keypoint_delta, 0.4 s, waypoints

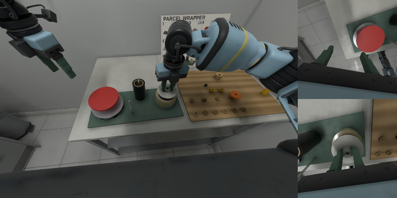R 84 334 299, 0 100 0, 98 0 18, 27. L -303 225 282, 0 100 0, 92 0 -40, 76. Base. Head -5 54. Camera 448, 0 81 58, 100 0 0

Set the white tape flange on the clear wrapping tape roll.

R500507500507500501493500499 B500500500
